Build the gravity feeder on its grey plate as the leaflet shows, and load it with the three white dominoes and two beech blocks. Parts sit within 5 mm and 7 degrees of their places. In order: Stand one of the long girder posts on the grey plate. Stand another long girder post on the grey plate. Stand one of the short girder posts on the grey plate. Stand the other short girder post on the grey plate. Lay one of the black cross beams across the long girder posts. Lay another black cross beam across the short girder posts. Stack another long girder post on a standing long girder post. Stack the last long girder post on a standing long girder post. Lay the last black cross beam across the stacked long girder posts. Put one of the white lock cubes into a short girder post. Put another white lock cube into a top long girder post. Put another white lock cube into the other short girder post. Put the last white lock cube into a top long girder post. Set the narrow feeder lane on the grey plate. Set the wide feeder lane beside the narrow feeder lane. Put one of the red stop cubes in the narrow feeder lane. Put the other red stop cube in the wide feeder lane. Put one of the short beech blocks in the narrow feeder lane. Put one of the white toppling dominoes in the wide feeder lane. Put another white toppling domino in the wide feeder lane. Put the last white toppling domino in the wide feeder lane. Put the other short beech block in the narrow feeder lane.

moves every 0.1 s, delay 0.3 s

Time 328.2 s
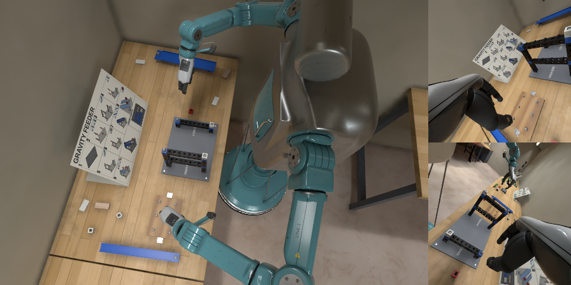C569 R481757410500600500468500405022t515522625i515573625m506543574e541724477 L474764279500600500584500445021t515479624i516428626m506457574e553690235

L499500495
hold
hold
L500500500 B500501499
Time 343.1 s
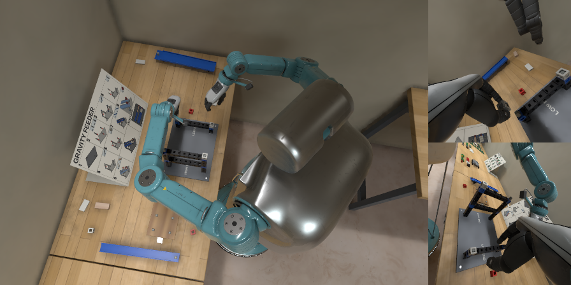C569 R510772397500600500420500440022t515522625i515573625m506543574e597739421 L469787395500600500484500401007t516468624i515438625m507455563e461722302

L500508499
L500507499
L499507499
L499508499
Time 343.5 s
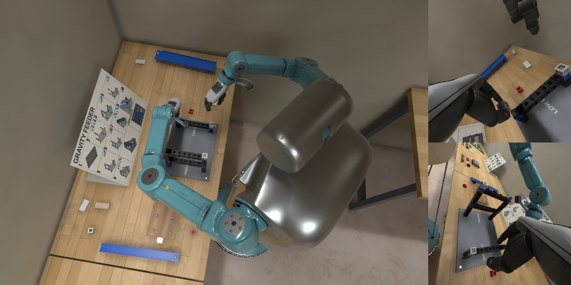C569 R510772397500600500420500440022t515522625i515573625m506543574e597739421 L469792395500600500484500401007t516468624i515438625m507455563e463724303

L500507499
L500505499
hold
L500501500
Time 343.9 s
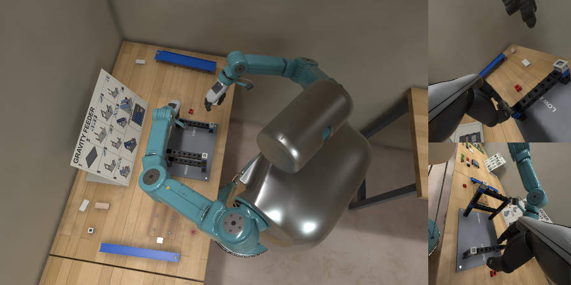C569 R510772397500600500420500440022t515522625i515573625m506543574e597739421 L469795395500600500484500401007t516468624i515438625m507455563e464726303

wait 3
L500501501
L500502502500501499500
L501502502
L500502502
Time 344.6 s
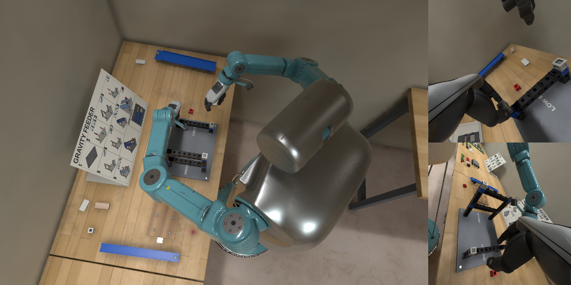C569 R510772397500600500420500440022t515522625i515573625m506543574e597739421 L469796394500600500484500401007t516468624i515438625m507455563e464727303

L499502502501500500500
hold
L500501501
hold
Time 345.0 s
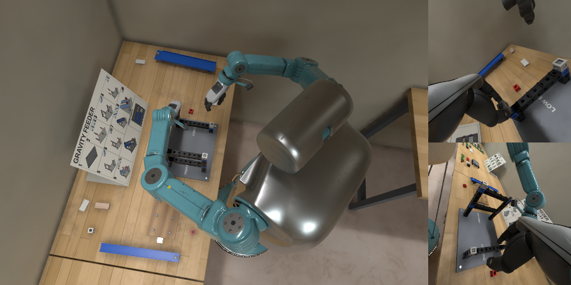C569 R510772397500600500420500440022t515522625i515573625m506543574e597739421 L469797395500600500483500401007t516468624i515438625m507455563e465727304

hold
hold
L501501500500501500500
L501502500
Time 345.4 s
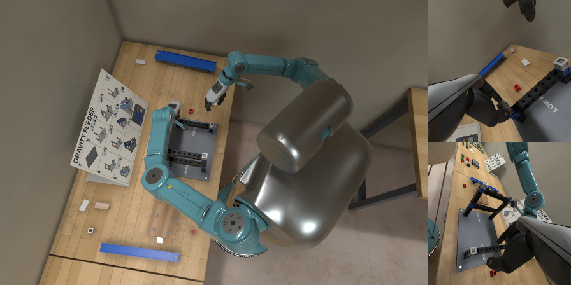C569 R510772397500600500420500440022t515522625i515573625m506543574e597739421 L469798396501600501483501401007t516468624i515438625m507455563e466728304

L500503500
L500503500
L500503500500500499500
L500503500
L500504499
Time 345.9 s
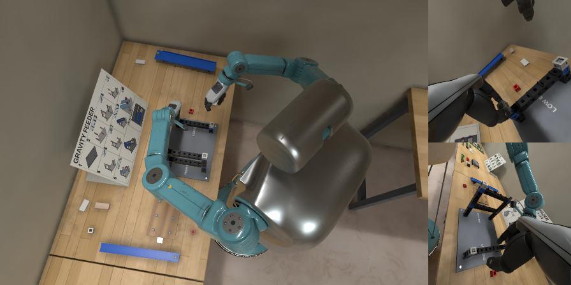C569 R510772397500600500420500440022t515522625i515573625m506543574e597739421 L469798396501600501482501402007t516468624i515438625m507455563e466728304

L500505500
L499506500
L499506500
L500506500
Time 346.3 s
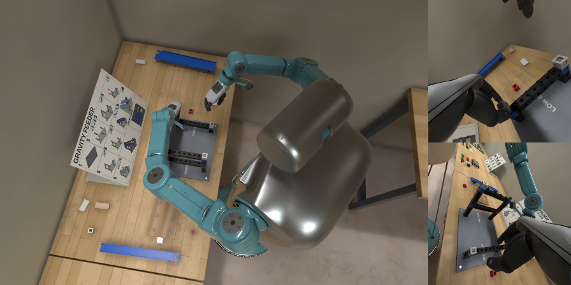C569 R510772397500600500420500440022t515522625i515573625m506543574e597739421 L469800396501600501482501402007t516468624i515438625m507455563e467729305

L501506500
L500505500
L500504500
hold
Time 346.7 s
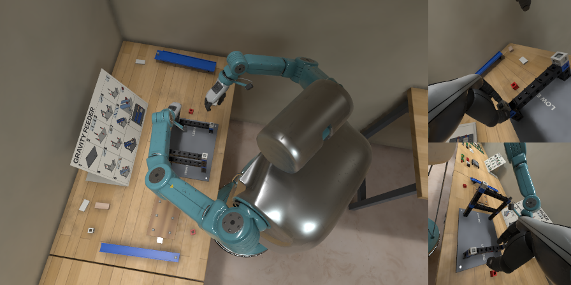C569 R510772397500600500420500440022t515522625i515573625m506543574e597739421 L469802396501600501482501402007t516468624i515438625m507455563e468730305

hold
Lt500495498i501504499
Lt500498500i500501500
Lt500501500i500499500
Lt500501500i500499500
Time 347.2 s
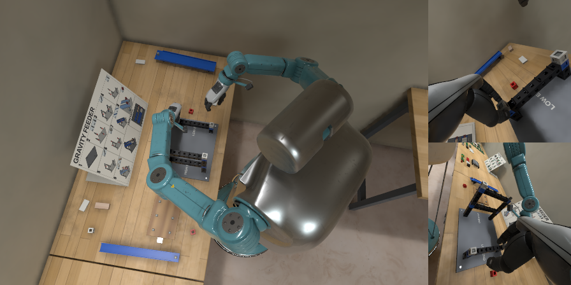C569 R510772397500600500420500440022t515522625i515573625m506543574e597739421 L469804396501600501482501402007t516469624i516438625m507455563e469731305

Lt500502500i500498500
Lt500502500i500498500
Lt500506500i500494500m500501502
Lt500507500i500493500m500501506
Lt500506500m500502507
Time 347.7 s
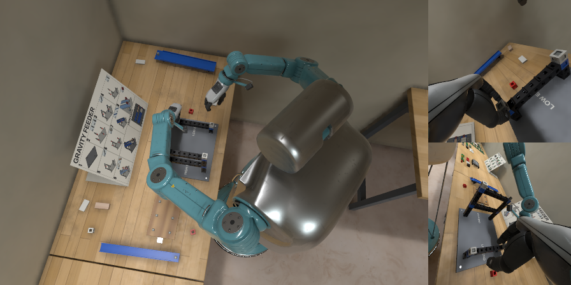C569 R510772397500600500420500440022t515522625i515573625m506543574e597739421 L469804396501600501482501402010t515471624i515436625m507455563e469731306

Lm500501507
Lm499500505
L500497501i500499500m499499504
L500494501
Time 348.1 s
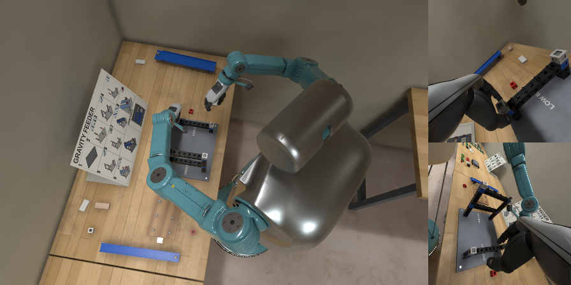C569 R510772397500600500420500440022t515522625i515573625m506543574e597739421 L469804396501600501482501402020t515477624i515429625m507457569e469731306

L499491500500499501500
L500489500
L500487500
L499487500500499501500
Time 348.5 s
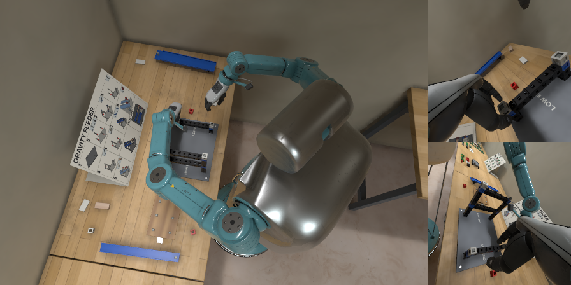C569 R510772397500600500420500440022t515522625i515573625m506543574e597739421 L469802396501600501483501402022t515478624i515427625m506456574e468730305

L499489500
L501492500
L500495500
hold
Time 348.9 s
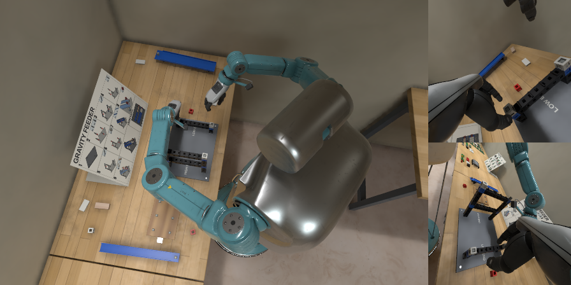C569 R510772397500600500420500440022t515522625i515573625m506543574e597739421 L469797396500600501484501401022t515478624i515427625m506456574e466728304

hold
L500500500
hold
L501495498e497494499
L501487495
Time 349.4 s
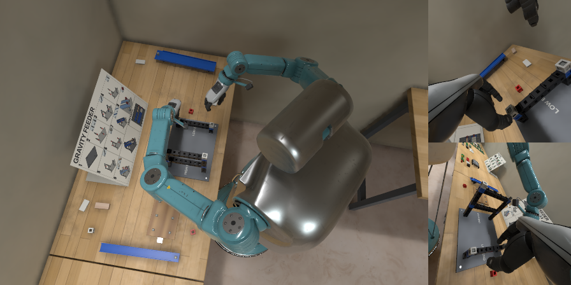C569 R510772397500600500420500440022t515522625i515573625m506543574e597739421 L469795396500600501484501401022t515478624i515427625m506456574e465727304

L499475490
L498465485
L497457482
L498456482
